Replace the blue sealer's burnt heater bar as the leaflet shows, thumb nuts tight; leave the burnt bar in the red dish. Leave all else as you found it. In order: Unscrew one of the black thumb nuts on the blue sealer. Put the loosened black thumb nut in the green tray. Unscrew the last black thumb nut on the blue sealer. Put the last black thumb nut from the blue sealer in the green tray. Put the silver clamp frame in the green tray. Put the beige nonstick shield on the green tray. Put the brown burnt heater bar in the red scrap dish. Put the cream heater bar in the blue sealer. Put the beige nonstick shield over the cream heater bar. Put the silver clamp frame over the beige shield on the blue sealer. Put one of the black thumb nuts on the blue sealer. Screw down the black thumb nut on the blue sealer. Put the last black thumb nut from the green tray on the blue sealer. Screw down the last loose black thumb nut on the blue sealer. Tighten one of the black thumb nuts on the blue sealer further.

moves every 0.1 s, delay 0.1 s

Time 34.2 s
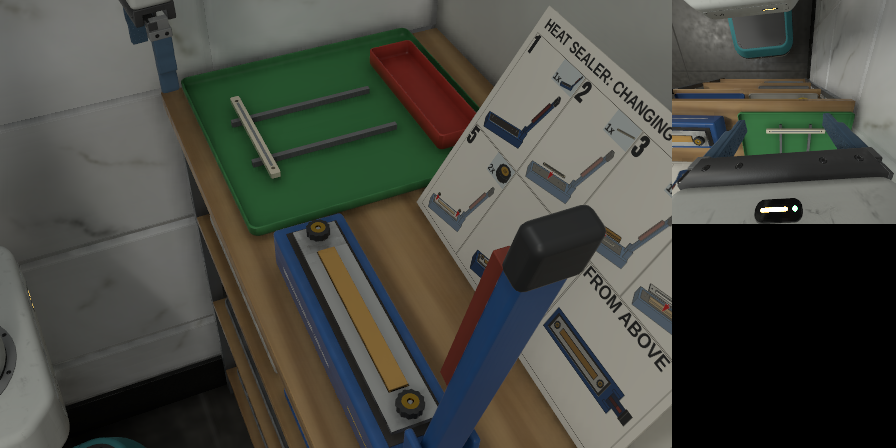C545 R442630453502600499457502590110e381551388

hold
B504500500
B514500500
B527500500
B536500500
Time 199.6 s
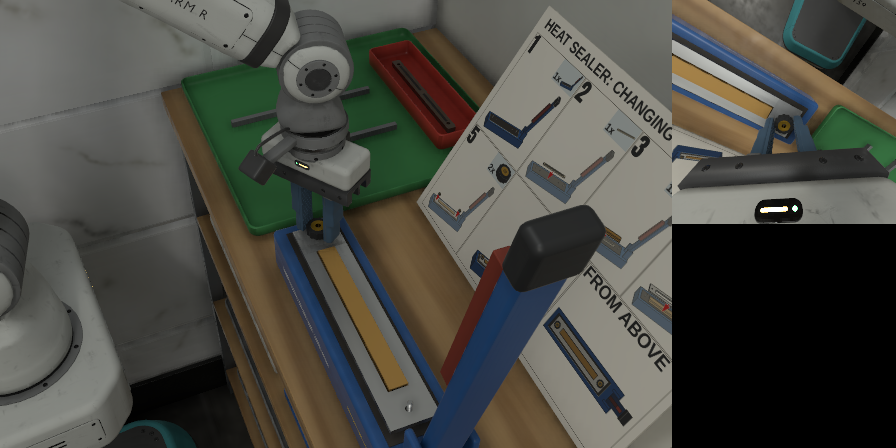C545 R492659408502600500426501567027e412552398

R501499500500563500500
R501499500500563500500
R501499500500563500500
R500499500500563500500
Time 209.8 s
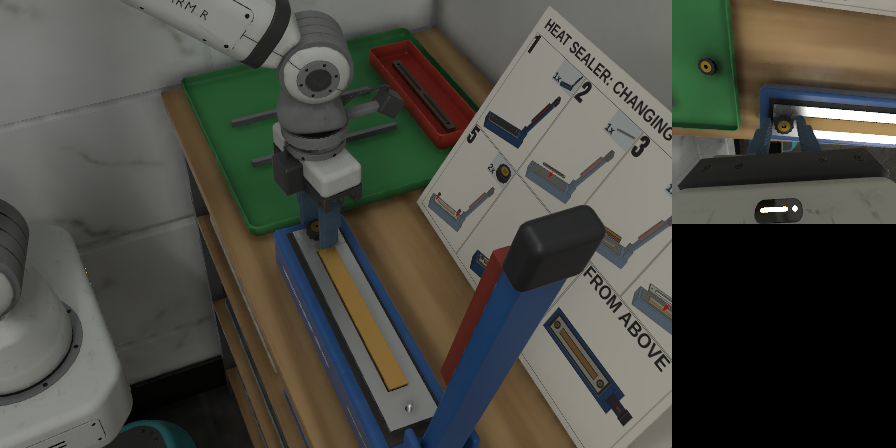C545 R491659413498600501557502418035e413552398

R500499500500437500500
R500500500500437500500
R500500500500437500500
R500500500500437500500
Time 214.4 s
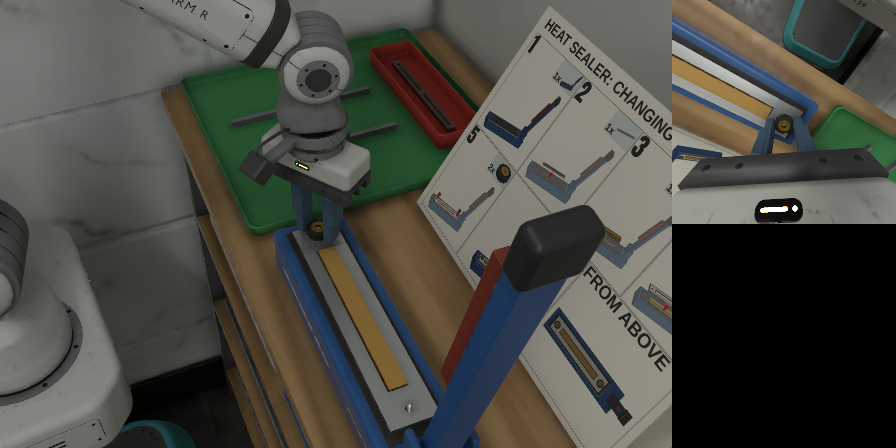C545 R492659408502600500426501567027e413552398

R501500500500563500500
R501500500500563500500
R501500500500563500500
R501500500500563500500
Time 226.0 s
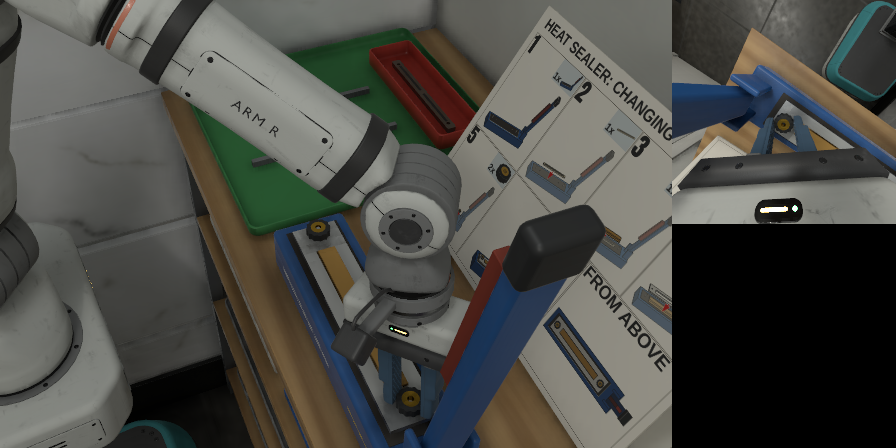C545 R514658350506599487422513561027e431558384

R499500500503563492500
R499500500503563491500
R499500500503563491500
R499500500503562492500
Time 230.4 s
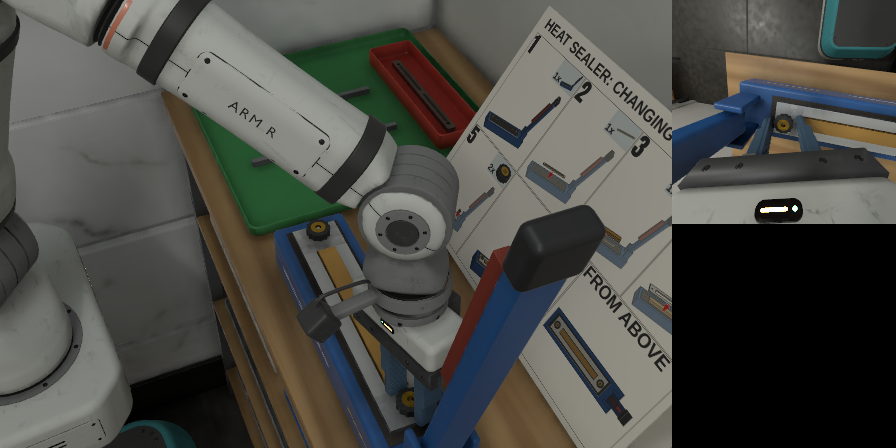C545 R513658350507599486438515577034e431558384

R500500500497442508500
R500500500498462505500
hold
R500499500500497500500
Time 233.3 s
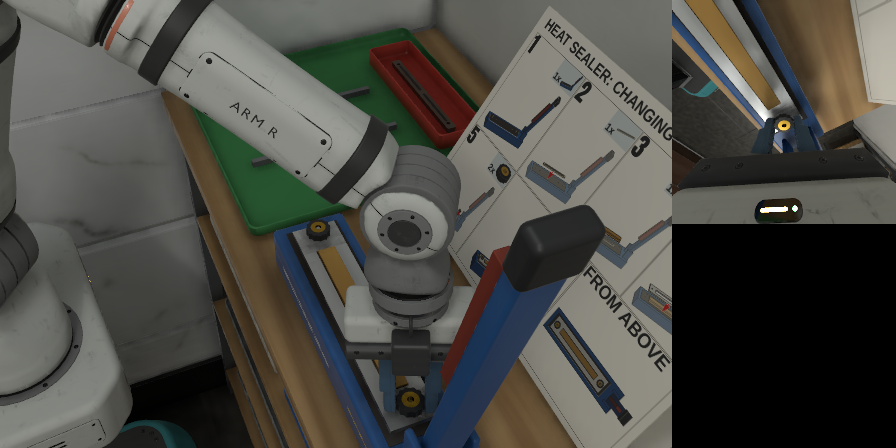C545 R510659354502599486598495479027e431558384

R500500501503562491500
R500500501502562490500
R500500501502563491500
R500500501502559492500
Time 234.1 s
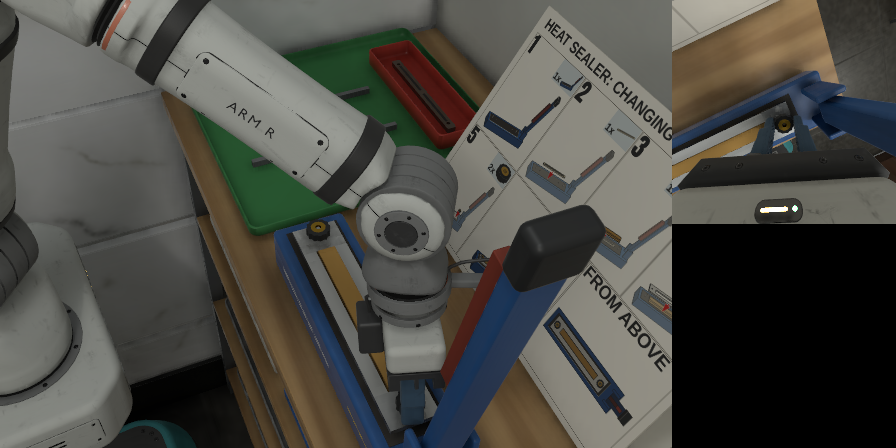C545 R514659354504599489500489401027e431558384

R500500500500500500515
R500500500500500500507
hold
hold
R500500500500495501500
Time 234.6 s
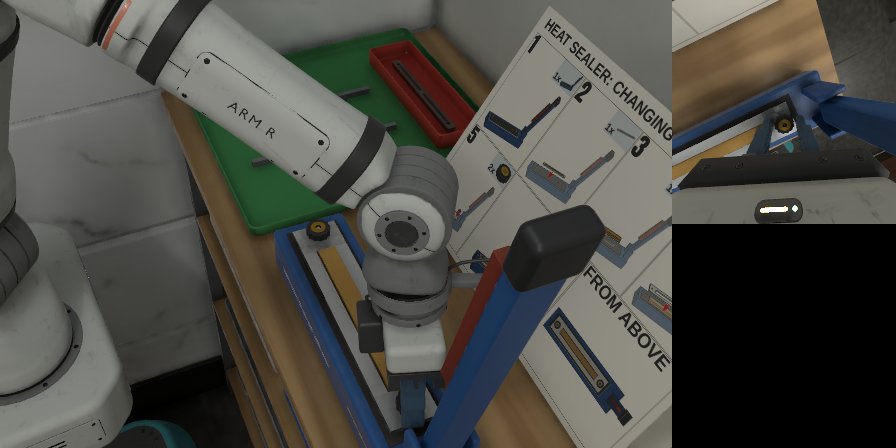C545 R514659354504599489500489401034e431558384

R500500500498475503500
R500499500497453506500
R500499501497440508500
R500499501497438509500
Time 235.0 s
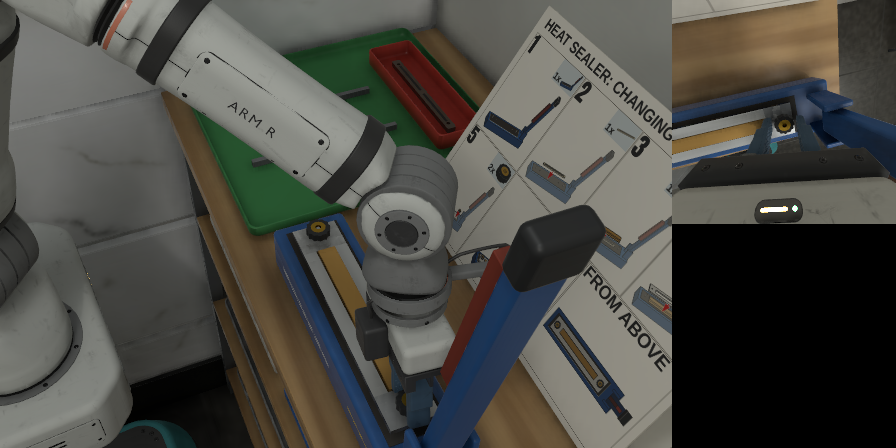C545 R513659355504599488533487406034e431558384

R500500500497438508500
R500500500497437508500
R500500500497437508500
R500500500497438508500
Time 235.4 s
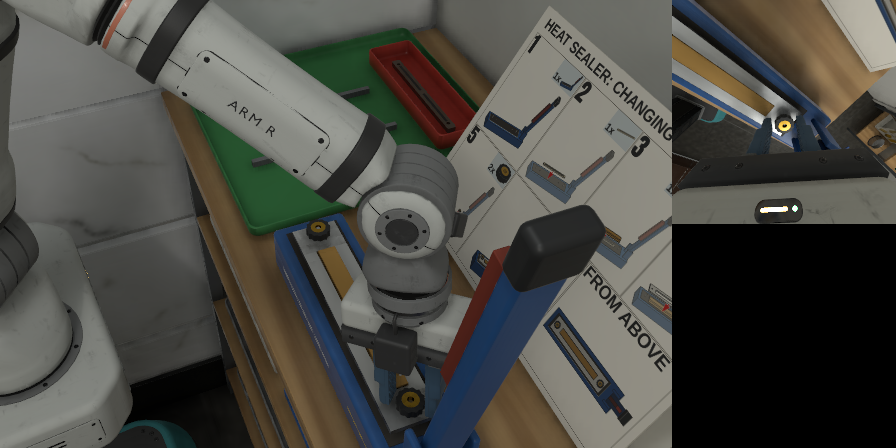C545 R511659354503599487594493467034e431558384

R500500500497438508500
R500500500497438508500
R500500500496437508500
R500500500496437508500
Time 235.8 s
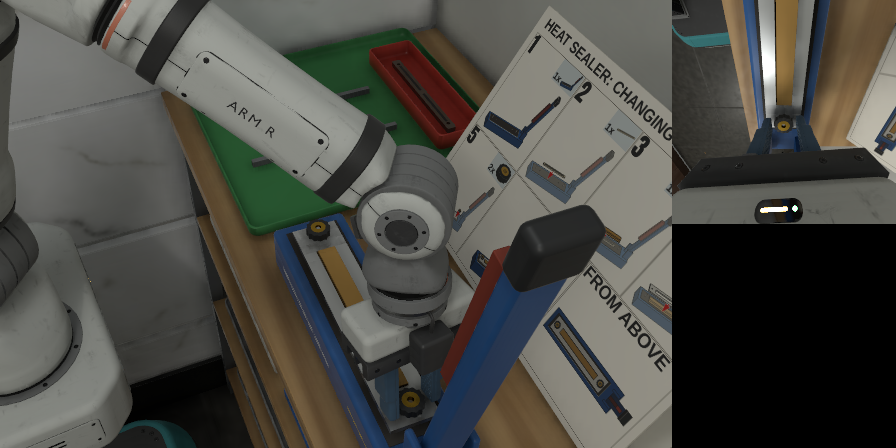C545 R510659352504599486585504553034e431558384

R500499500496438508500
R500500499497438509500
R500500499497438509500
R500500500497438508500
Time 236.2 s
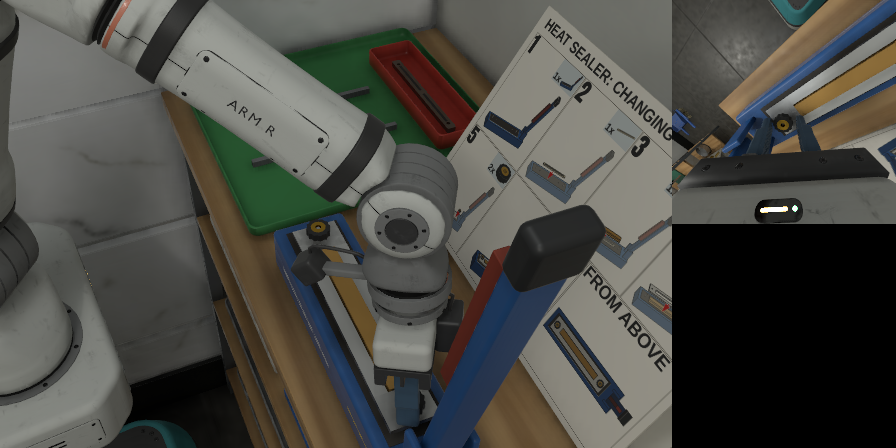C545 R511658350506599485512514598034e431558384

R500499500497437508500
R499499500496437508500
R500500500496438508500
R500500500497442507500
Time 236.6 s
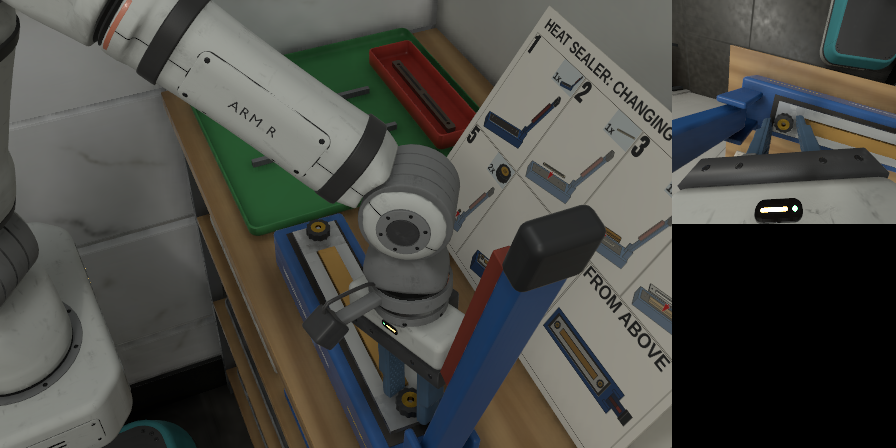C545 R513658350507599487430514569034e431558384

R500500500498462505500
hold
hold
R500500500500500500500
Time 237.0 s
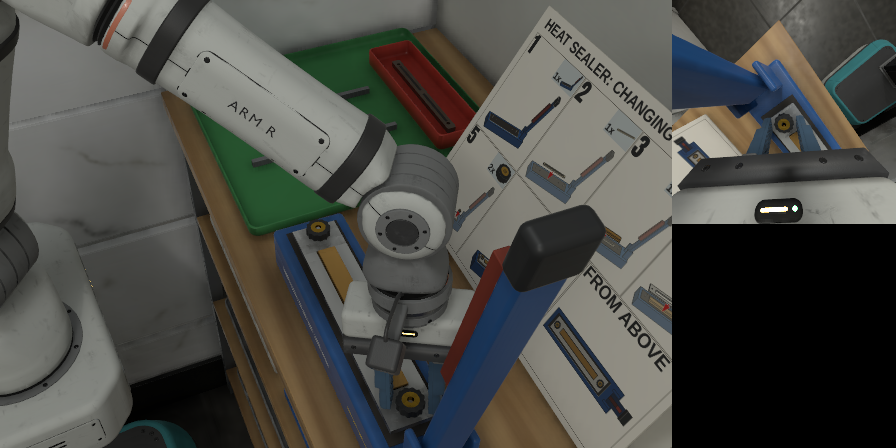C545 R514658350507599487403509521034e431558384

hold
hold
R500500500500500500488
hold
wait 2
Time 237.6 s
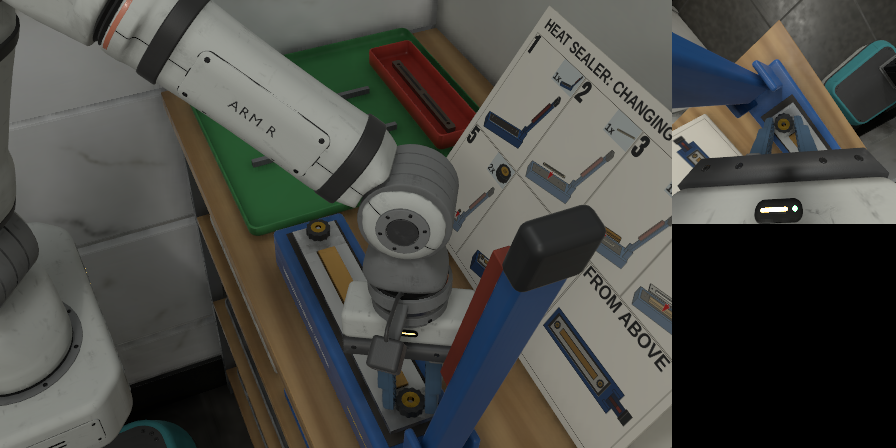C545 R514658350507599487403509521028e431558384

R500500500500504500500
R500500500502525497500
R500500500503547494500
R500500500503560492500
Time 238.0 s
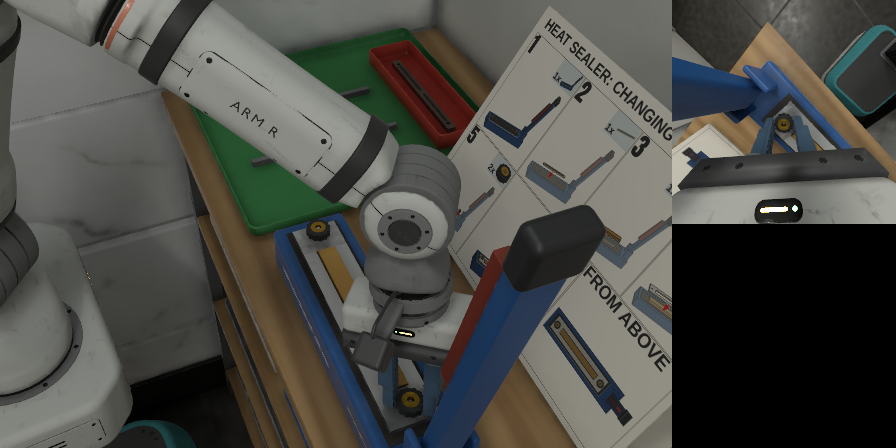C545 R514658350506599488410511543027e431558384

R500500500502562491500
R500500500502563491500
R500500500502563491500
R500500500502562491500
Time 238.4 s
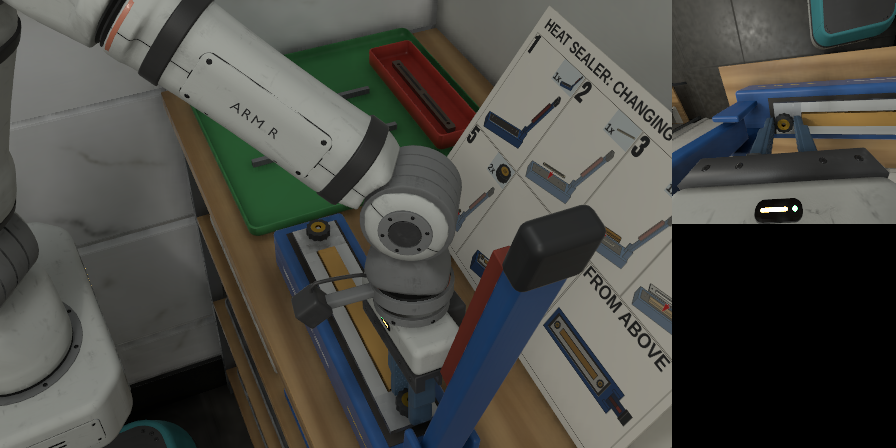C545 R512658350506599486478515596028e431558384

R500500500503562492500
R500500500504562492500
R500500501504563492500
R500500501503563491500
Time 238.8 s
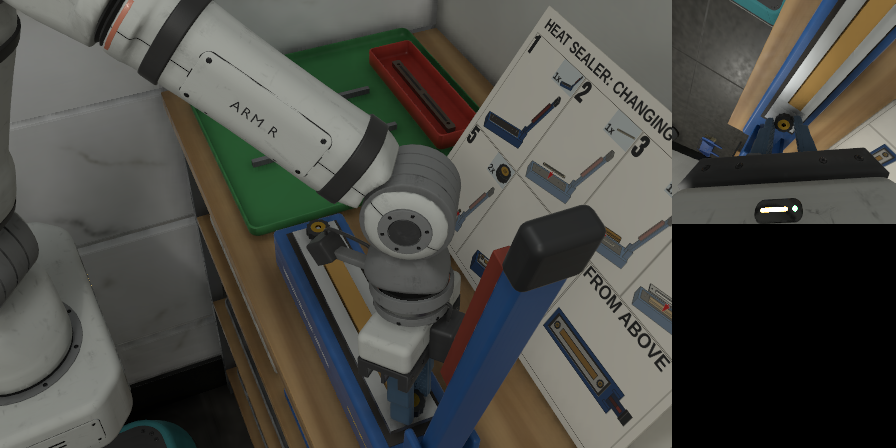C545 R510659351504599485562509578027e431558384

R500501501503563491500
R500501501504562491500
R500500501504562491500
R500500501504562491500
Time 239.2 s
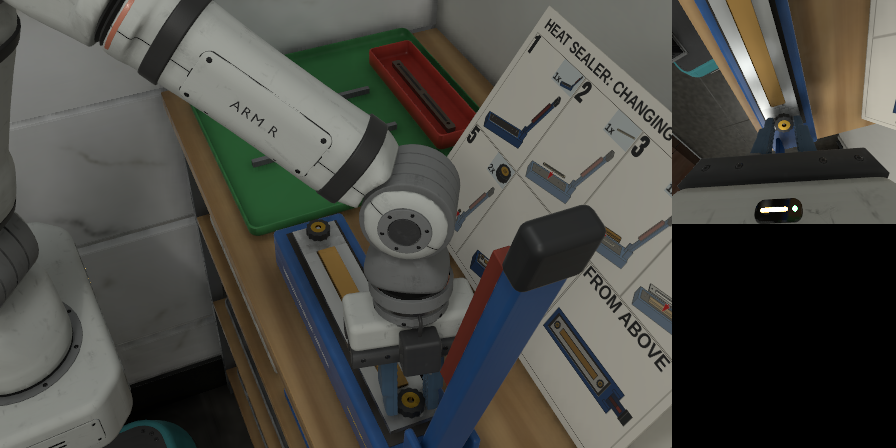C545 R510659353502599486600498501027e431558384

R500500501503563491500
R500500501503563491500
R500500501503562491500
R500500501503562491500
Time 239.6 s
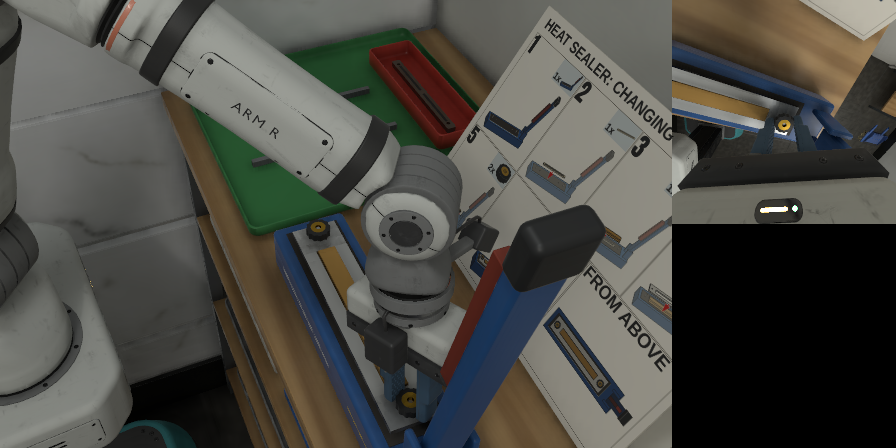C545 R512659355502599488563490423027e432558384

R500500501502559491500
R500500501501538495500
R500500501501515498500
hold
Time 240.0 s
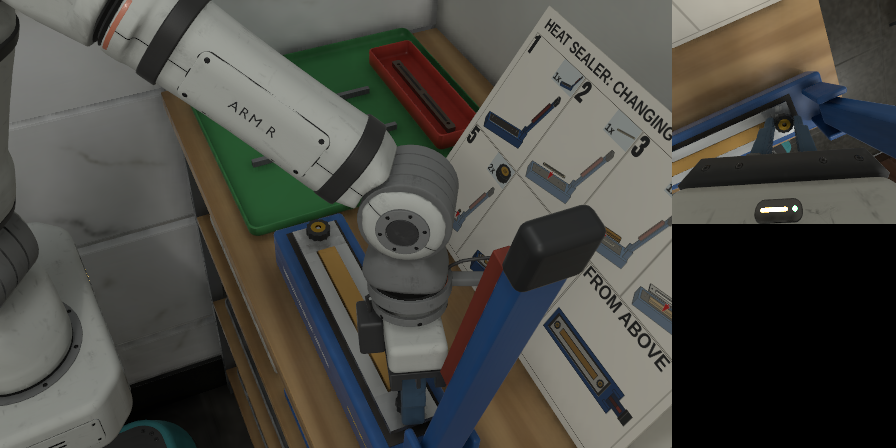C545 R514659354504599488501488401027e431558384

hold
R500500501500500500515
R500500501500500500507
hold
hold
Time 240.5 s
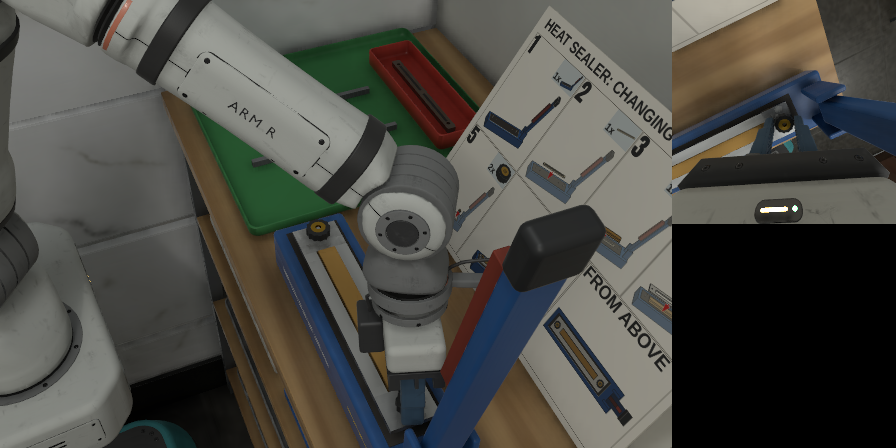C545 R514659354504599489499489401029e431558384

R500500499500495501500
R500500499499475503500
R500500500497453506500
R500499500497440507500
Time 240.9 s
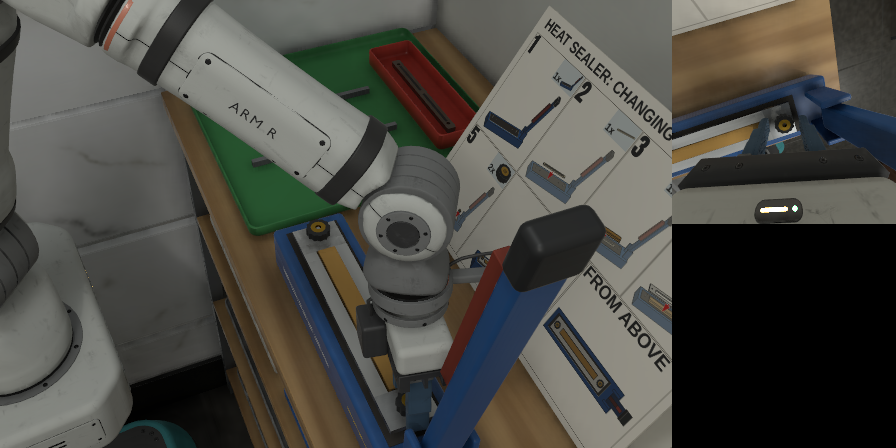C545 R513659355503599489523488403042e431558384

R500499500497437508500
R500500500497438508500
R500500500496438508500
R500500500496438508500
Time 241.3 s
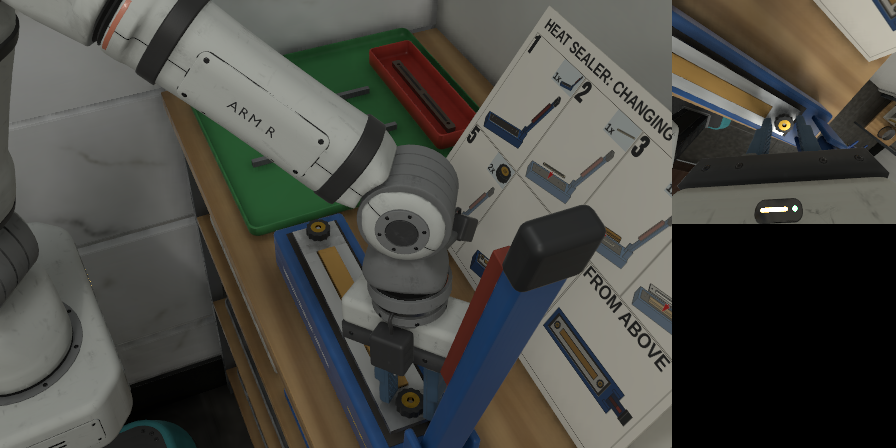C545 R511659354503599487590492457034e431558384

R500500500497437509500
R500500500497437509500
R500500500497438508500
R499499500497438508500
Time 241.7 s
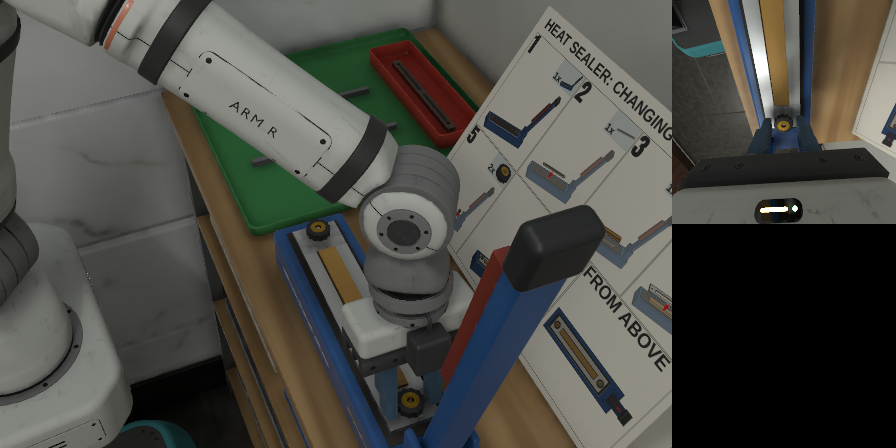C545 R510659352504599485590503543034e431558384

R500500500497438508500
R500500500497437508500
R500500500497437508500
R500499500496438508500
